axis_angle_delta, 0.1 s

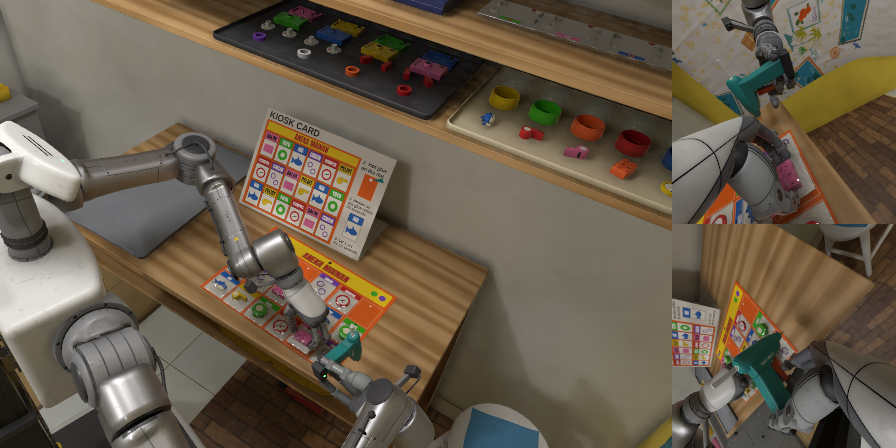R 426 -379 124, -19 98 3, 38 10 -92, 46, tips 14 22 137, 29 107 137, 9 62 127, -14 63 126. L 475 -248 35, -1 1 -100, -23 97 1, 44, tips 14 -20 134, 26 -80 135, 7 -81 136, -11 -47 60. Base. Camera -26 -773 1063, 54 50 -68, 74 -67 9

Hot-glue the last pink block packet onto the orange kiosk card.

right position: 0.0 0.0 0.1; rotation: 0.06 -0.99 -0.09 0.1; gripper: 3.1; thumb: 0.8 4.2 -1.3; index: -0.1 0.1 -0.1; middle: -0.3 -1.4 -0.8; ring: 0.2 -1.5 -0.7
left position: 0.1 0.0 -0.3; rotation: -0.59 -0.80 0.09 0.6; gripper: 3.0; thumb: 0.1 -1.5 -0.2; index: -0.1 0.7 -0.1; middle: 0.0 0.8 -0.2; ring: 0.0 0.0 0.0
base: 0.0 0.0 0.0
